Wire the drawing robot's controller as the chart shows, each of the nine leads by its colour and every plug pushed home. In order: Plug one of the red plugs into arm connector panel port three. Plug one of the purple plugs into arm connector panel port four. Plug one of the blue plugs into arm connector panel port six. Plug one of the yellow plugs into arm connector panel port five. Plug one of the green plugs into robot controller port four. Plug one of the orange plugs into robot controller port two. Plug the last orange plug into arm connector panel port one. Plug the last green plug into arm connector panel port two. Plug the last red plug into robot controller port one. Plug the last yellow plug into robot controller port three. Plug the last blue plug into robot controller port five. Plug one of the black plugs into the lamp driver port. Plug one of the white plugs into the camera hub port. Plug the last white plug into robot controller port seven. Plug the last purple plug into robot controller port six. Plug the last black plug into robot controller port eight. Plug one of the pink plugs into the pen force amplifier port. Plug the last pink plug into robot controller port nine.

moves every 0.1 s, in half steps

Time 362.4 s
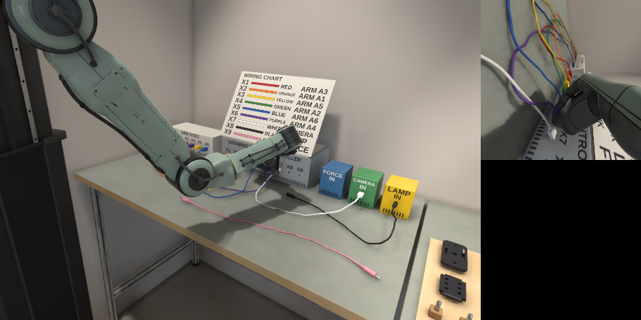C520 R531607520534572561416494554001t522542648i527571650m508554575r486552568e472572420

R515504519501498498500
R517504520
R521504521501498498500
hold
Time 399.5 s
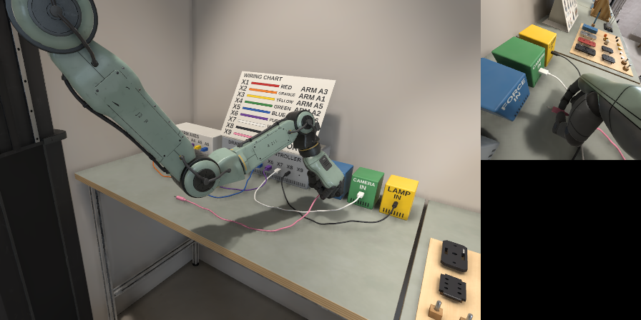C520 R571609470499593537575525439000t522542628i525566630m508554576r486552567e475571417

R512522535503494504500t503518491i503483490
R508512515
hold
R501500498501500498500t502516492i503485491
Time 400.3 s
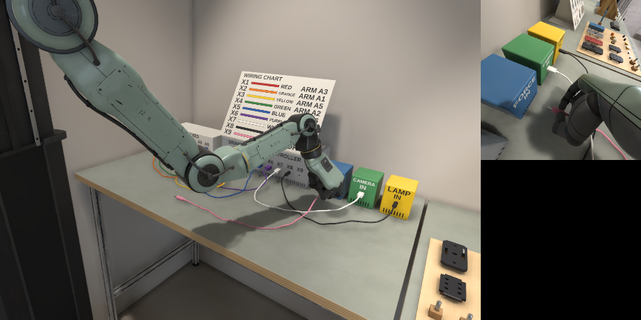C520 R573611473498592538576526441000t523542628i526566631m508554575r486552566e477569419

Rm500500501
hold
hold
R504500506
R508500511
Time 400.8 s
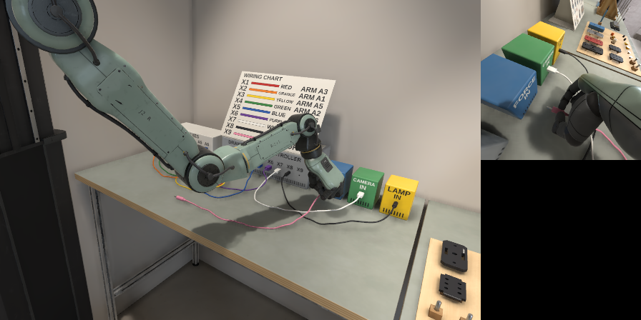C520 R573611473498592538576526441000t523542629i526566631m508554576r486551567e478569420

R514498518501500498500
R516498521
R517498524503502499500
R518500522
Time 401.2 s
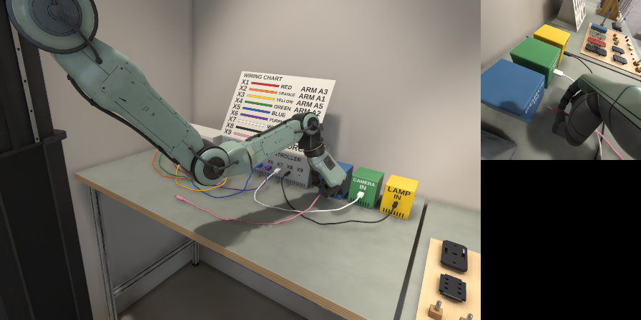C520 R576611478499592539576526441000t523542629i526566631m508554576r486551567e481565423

R515500519
R509498513501500498500t502510496i501491495
R504498506t501509496
hold
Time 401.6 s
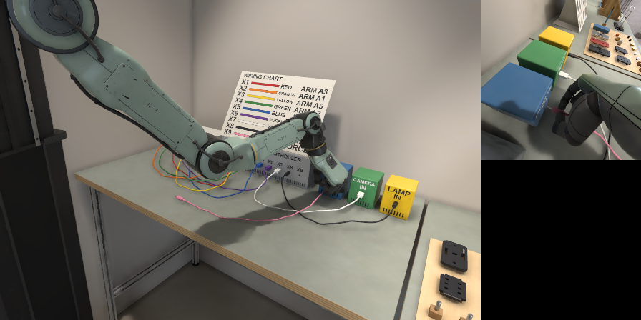C520 R579611481499592540576526441000t523542629i526566631m508554576r486551567e483562425

hold
R500500500
hold
R501500503500502500500
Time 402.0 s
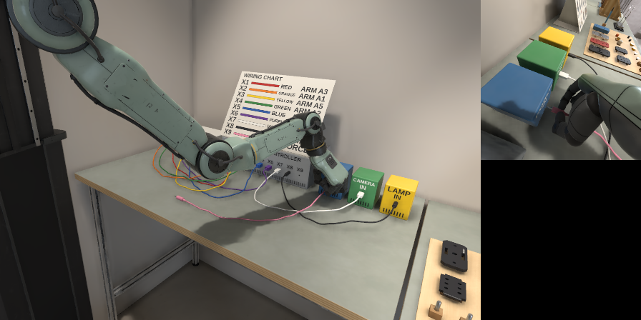C520 R579611481499592540576526441000t523542629i526566631m508554576r486551567e483562425

R503500504
R504500504500502500500
R504500504
R504500506500502500500
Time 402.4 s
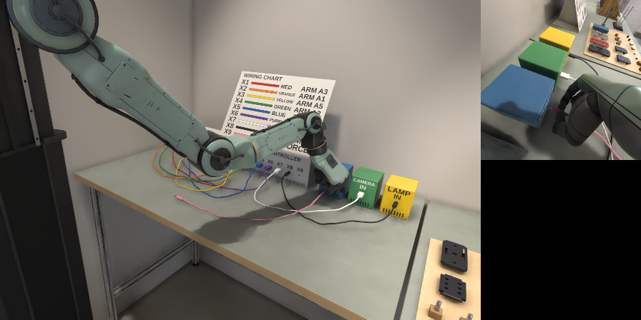C520 R580611482500592540575526439000t523542629i526566631m508554576r486551567e484561426

R504500506
hold
hold
Rt503511495i501490494
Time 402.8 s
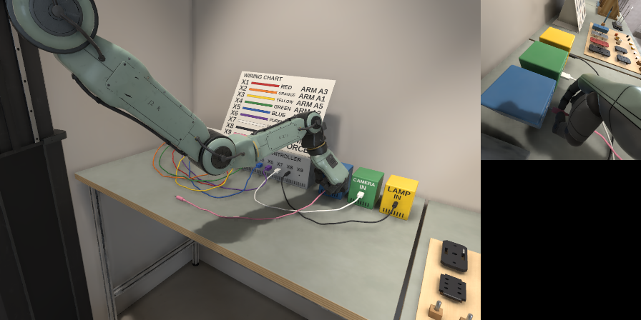C520 R580611483500592540575526439000t523542629i526566631m508554576r486551567e484560426

Rt503513494i501488493
Rt503515492i502486491
R501500503500502500500t503517491i503485491
Rt504519490i504483490
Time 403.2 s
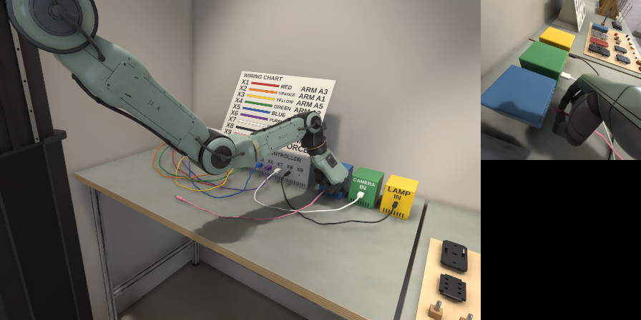C520 R580611483501592540574526439000t523542629i526566631m508554576r486551567e484560427

Ri503483489
R503500504
R505500507500502500500
R506500510500504500500
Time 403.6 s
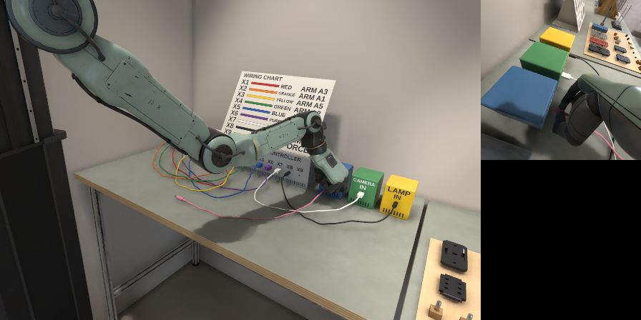C520 R580611484501592540574526438000t523543629i525566631m508554576r486551567e485560427

R505500512500504500500
R505500512
R509500513
R511500514
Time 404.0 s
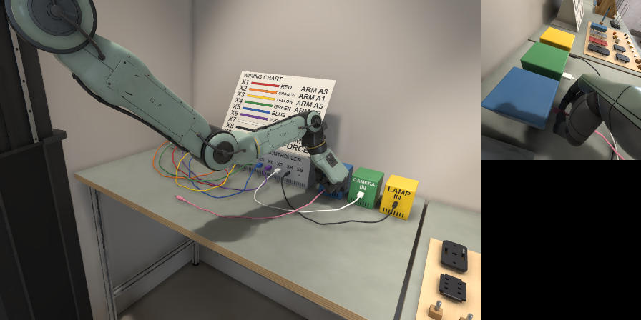C520 R581611485502592540573526437000t522543628i525566631m508554576r486551567e485558428

R510500516
R508500515
R506500514
R506500514
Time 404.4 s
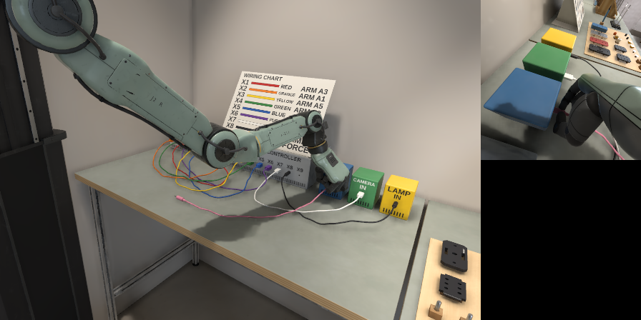C520 R582611486502592540573526437000t521543628i525566631m508554576r486551567e486557429

hold
hold
R502500505t503509496i502491495
R498500499t501500500i500499500
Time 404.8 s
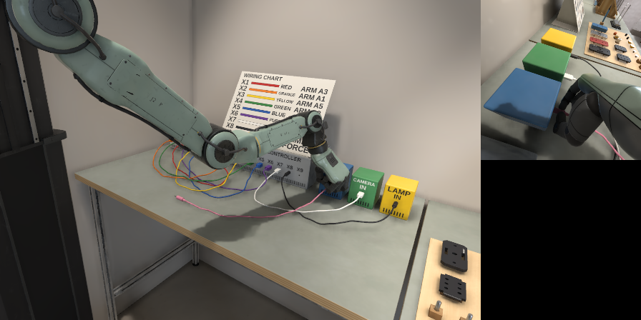C520 R582611485502592540573526437000t522543629i525566631m508554576r486551567e486557429

R496502498t500499500i500501500
R498502499499500502500
Rt500499500
Rt500499500i500501500
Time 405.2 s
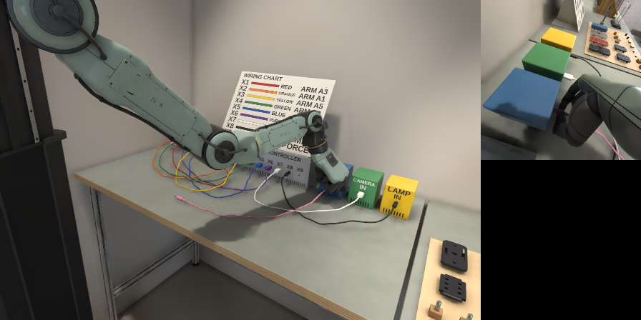C520 R581611485501592540573527437001t522541629i525568632m508554576r486551567e486557429

Rt500495500i499505499m500500501r500500501
Rt500491501i498510499m500499506r500498506
Rt501494500i499509499m500499507r500497509
Rt501499500i500503500m500500507r500497508
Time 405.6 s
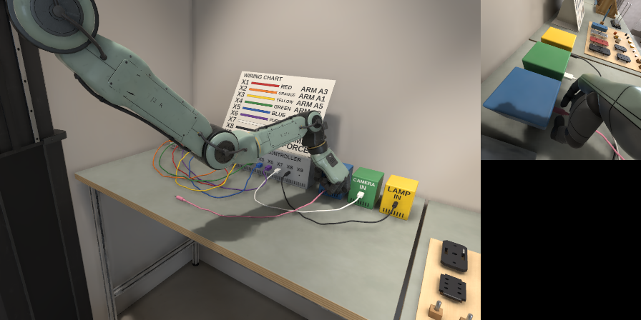C520 R581611485501592540573527437013t522534629i523578630m508553582r486549574e486558429

R497492496t501499500i500502500m500500507r500499506
R494478490500498500500t500499500m499499506r500500504
R486462482501494498500t500499500
R475452474501488498500m500500502
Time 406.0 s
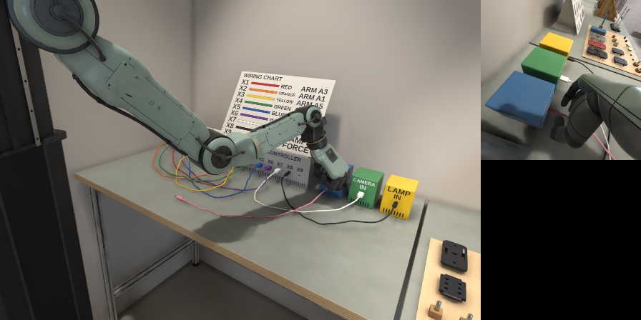C520 R579605483501592540575526439013t522533629i523579630m508552589r486548579e484560427

R462450468501482498500
R449460468502476496500
R438470472502470496500
R422484477503464495500
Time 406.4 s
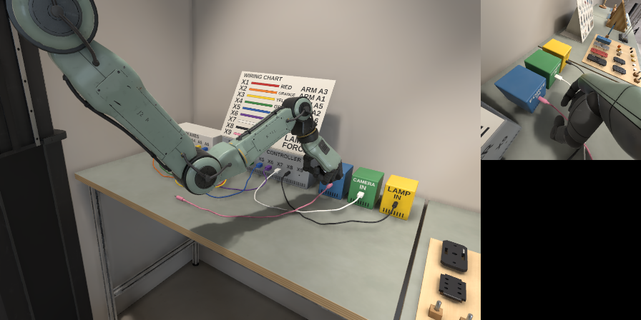C520 R567596476496591541586524456013t522534629i523579631m508553589r486548579e476570419

R403498484503460495500
R390508488503456495500
R383510489503454495500
R380514490504454493500
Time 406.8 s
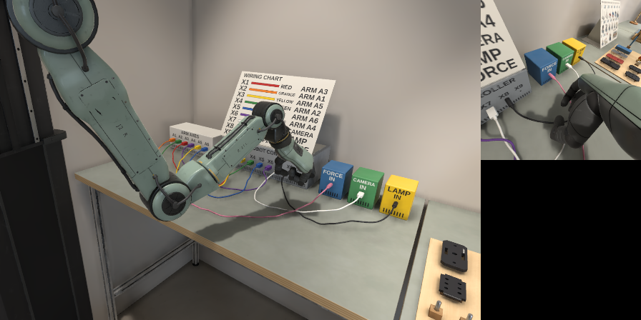C520 R542598473489591540597518486013t522534629i523579631m508553589r486548579e459582408

R380514490505452494500
R378514489504452496500
R377514491503452495500
R379514492503452495500
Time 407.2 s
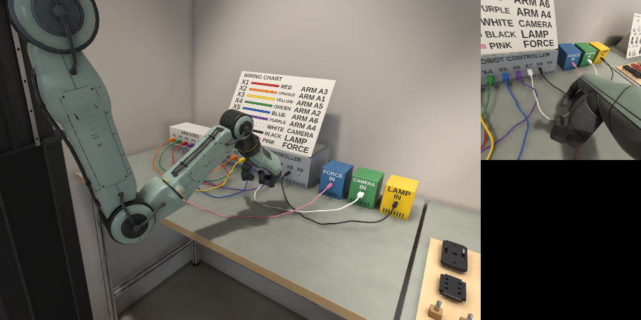C520 R515601471480591536597512522013t522534629i523579631m508553589r486548579e440590396

R379514492503454495500
R379514492504454496500
R377514491504452496500
R380516490505452494500
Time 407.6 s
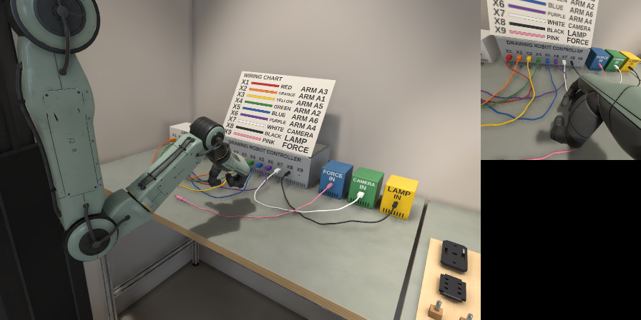C520 R488603469474592530584506554013t522534629i523579631m508553589r486548579e424592384

R384518492505452494500
R396524493503456495500
R418534495502464496500
R444540497503472499500
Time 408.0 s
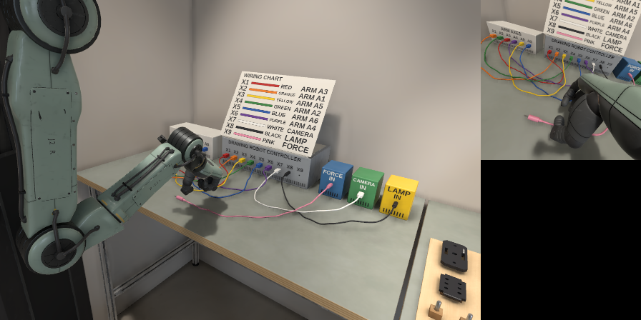C520 R467610467471593523564501577013t522534629i523579631m508553589r486548579e412590372

R470540498503480499500
R487530500
R494516499500496500500
hold
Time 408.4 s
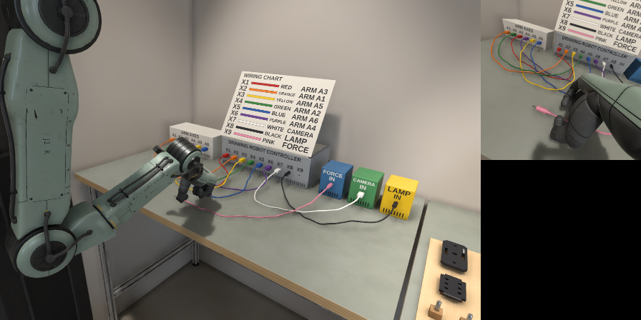C520 R464615467470593522558500581013t522534629i523579631m508553589r486548579e409589369

hold
hold
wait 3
R491502509500502500500t500501500i500499500
R478508518t500503499i500497499m500500499r500500499
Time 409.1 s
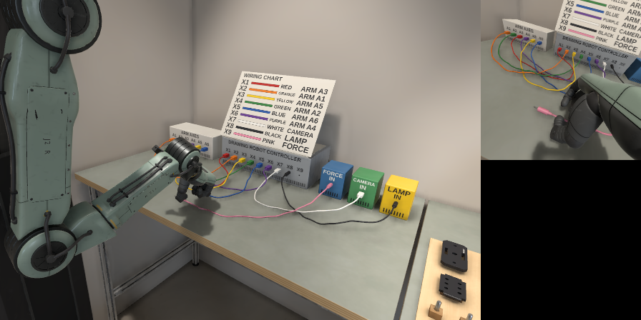C520 R462615468470593522559500581012t523534629i523579630m508553589r486548579e410589369

R468514524502504501500t500501500i500499500m500499500r500500501
R465516525502506501500t500503499i500498499m500500499r500500499
R473520518t499500500i500500501m500500501r500500501
R487522509t500500499i500499500
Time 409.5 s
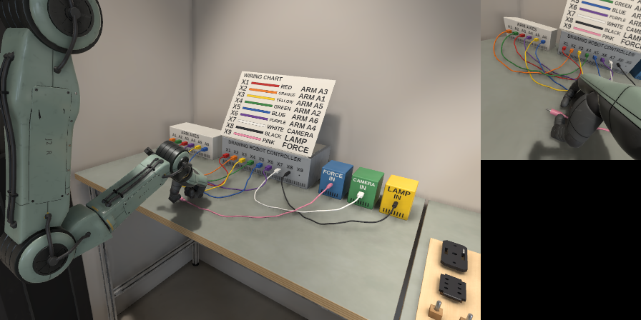C520 R456619473470593523561500579009t522536628i523577630m508552589r486548579e411589365

R496522503t500499500i500501500
R500518500
R500508500t500500501
R500502500
Rt500501501i500499501
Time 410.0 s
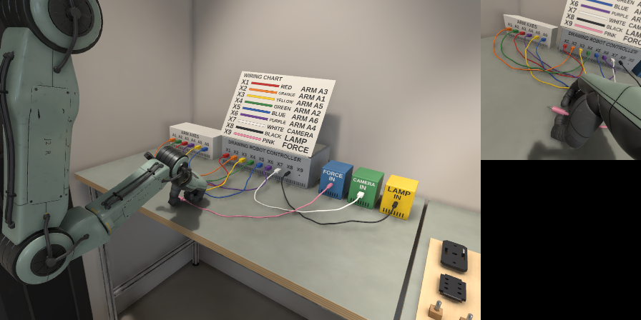C520 R456622473470593523561500579010t522536628i523578630m508552590r486548580e410589364

Rt500504500i500496500
Ri501495500
Ri501495500
Ri500495500
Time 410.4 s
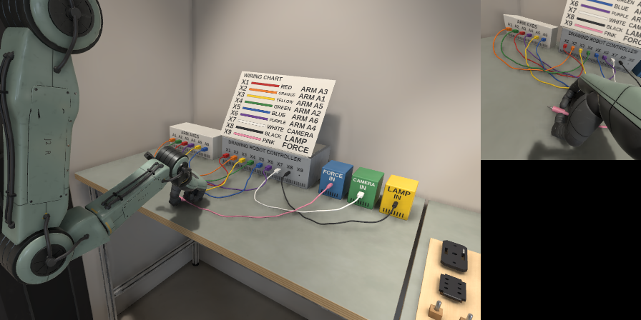C520 R456622473470593523561500579004t523539628i524572631m508552590r486548580e410589364

Ri500495500
Rt499502500i500495500
Rt499503500i500495500
Rt499499501i500499500
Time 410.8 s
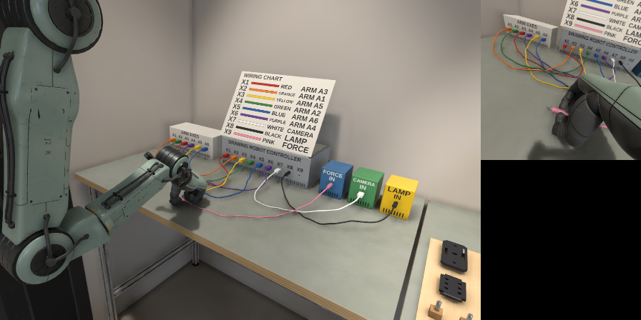C520 R456622473470593523561500579000t522541628i524568631m508552590r486548580e410589364

Rt500505498i501495497m500500498r500500498
Rt501512494i502489492m500499496r500500496
Rt502517491i503484490
Rt502514493i503487492m500500496r500500496
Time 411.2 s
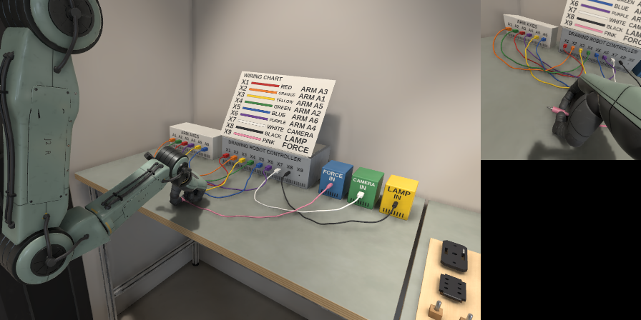C520 R456622473470593523561500579000t523542627i526566630m508552586r486548576e410589364

Rt501511496i502490495m500500496r500500497
Rt501507497i501493497m500500496r500500497
Rm500500496r500501497
Rt501507497m500500496r500501497
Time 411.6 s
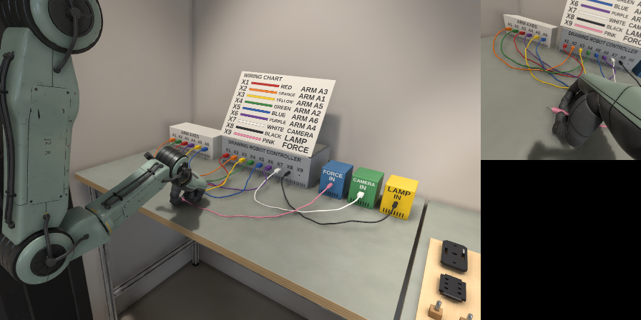C520 R456622473470593523561500579000t523542628i525567630m508552580r486549572e410589364

R500498500m500500496r500501497
R500482500499502502500r500501497
R502462501499504502500m500501498
R505438503499512502500
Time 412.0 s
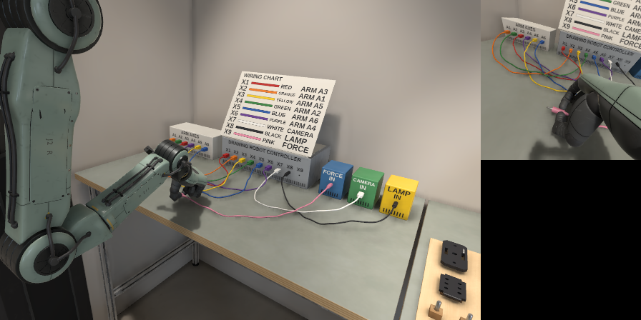C520 R456616473470592524563501577000t523542628i525566630m508553577r486550569e411589365

R513418502498520504500m500502499r500502499
R528408503497530505500t501509496i501491496m500501499
R547410505496540507500t501511495i501490494
R569430509494546508500t501513494i502488493
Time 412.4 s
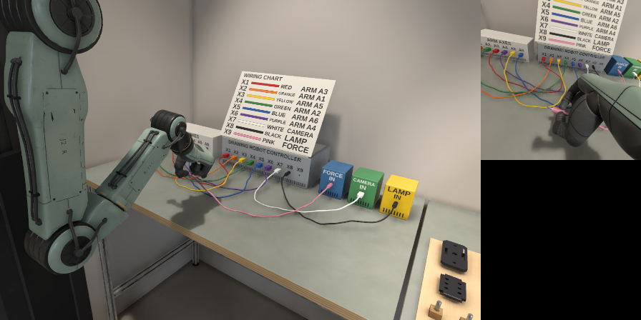C520 R464597474473592530581505558000t523542628i525566630m508554576r486552568e417591373

R590452513493550510500t502514493i503487492
R607474515493552510500t502516492i503485491
R617490515494552508500t502517491i503484490
R620498514494550508500t502518491i503483490
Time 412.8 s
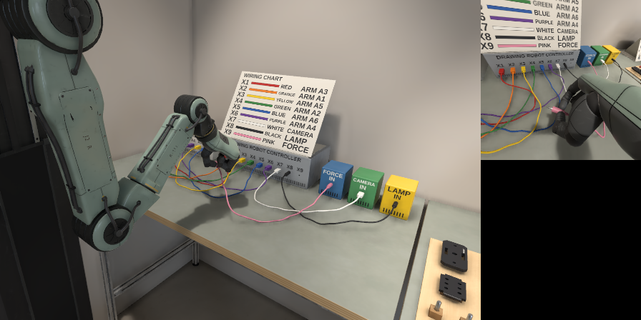C520 R488592477478591535596514523000t523543628i526566630m508554576r486552568e429591391

R622500515494552508500
R624500516494552508500
R622502515495552506500
R620510514495552506500
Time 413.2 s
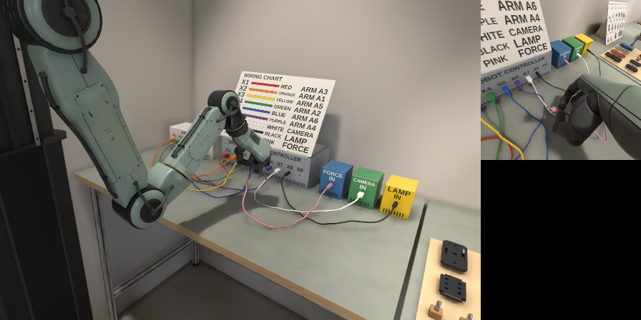C520 R515593481486591539596522484000t523543629i526566631m508554576r486552568e444587406

R615518516495552506500
R606532516495550506500
R596546518495546506500
R582556523496538504500
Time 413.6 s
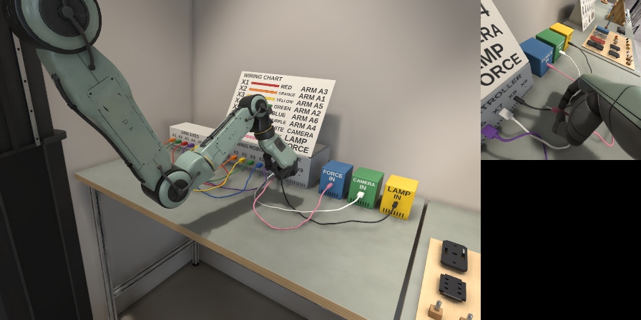C520 R538601485494592539583526451000t523543629i526566631m508554576r486552568e458580418

R569560527496528503500
R548552528497518501500
R531538524498510499500
R515520514
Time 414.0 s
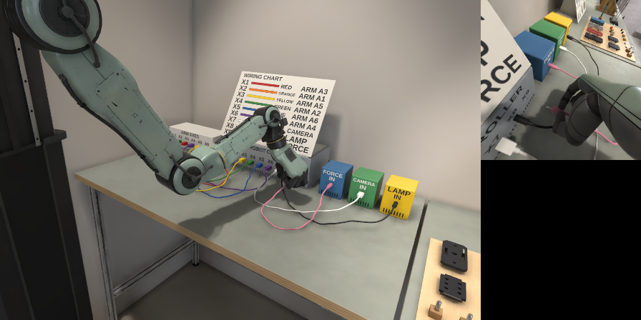C520 R548611490497593538576527441000t523543629i526566631m508554576r486552568e465574425

R504506504
Rt503517491i502484490
R500502500501500498500t502512494i501488493m500501499r500500499
Rt502508496i501492496
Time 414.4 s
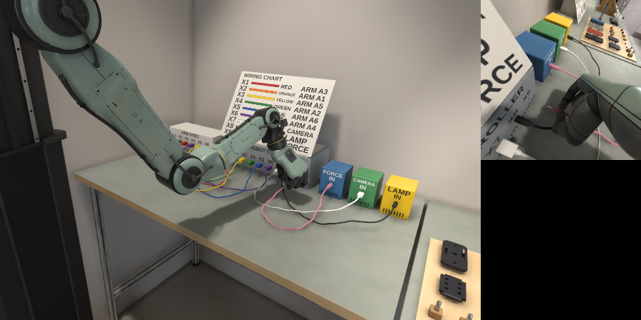C520 R548611490498592538576526441000t523543629i526566631m508554575r486552567e465574425

Ri501492496
hold
hold
hold
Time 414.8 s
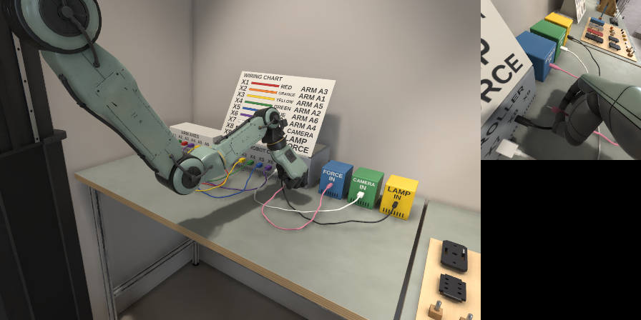C520 R548611491498592538576526441000t523542629i525566631m508555575r486552567e465574425

R505498509499500502500
R511496519497502501500
R516496526496502503500
R519496529496502503500
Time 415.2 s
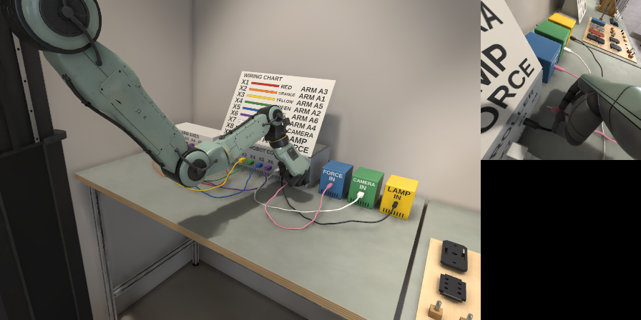C520 R551611495497593536575526439000t523542629i525566631m508555575r486552567e468570428

R520494528496502503500t501509495i502491495m500499501r500500501
R516496521496502503500t501508496i502492496
R508498511t501510495i502490495
R501498503t501509495i501491495
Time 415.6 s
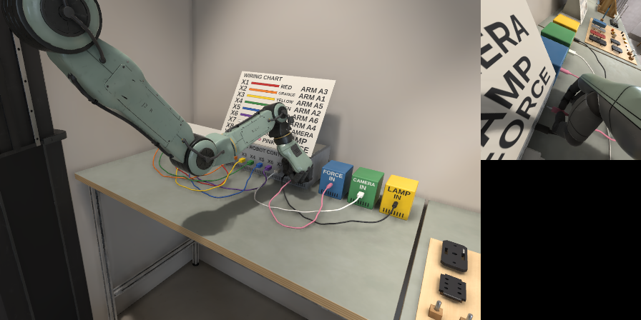C520 R554610499496594534574526438000t523542628i525566631m508554576r486552568e472565434

Rt501508496i501492496
hold
hold
R502500501501500498500
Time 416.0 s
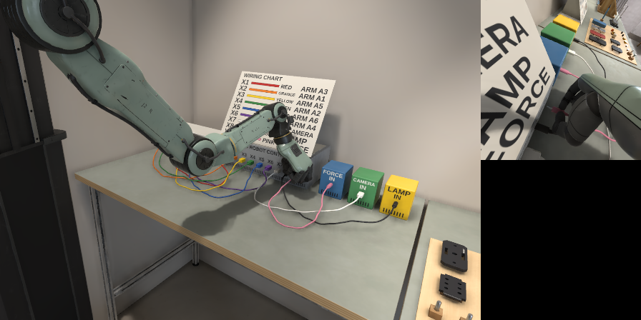C520 R554610499496594535574526438000t523542628i525566631m508554576r486552568e472565434

R504500504502500496500
R504500504
R504500506
R504500506500502500500
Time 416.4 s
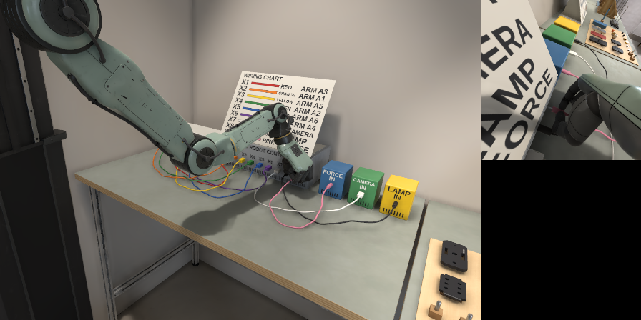C520 R555610500497594535574525438000t523542628i525566631m508554576r486552568e472565434

R504500506
hold
hold
R501500503t502511494i502489494
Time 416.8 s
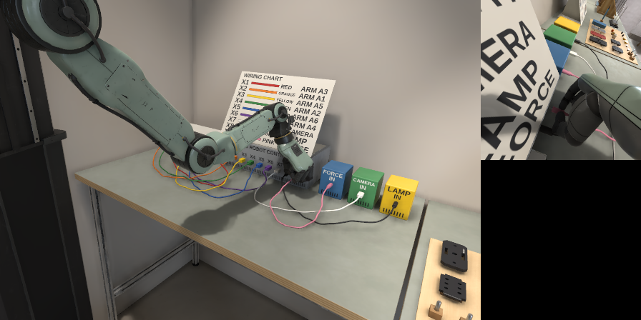C520 R555610500498594535574525438000t523542628i525566631m508554576r486552568e472564435

R501500503500502500500t502508496i501492496
R501500503t502509495i501491495
R502500505t502511495i502489494
R503500508500502500500t502513493i502488493
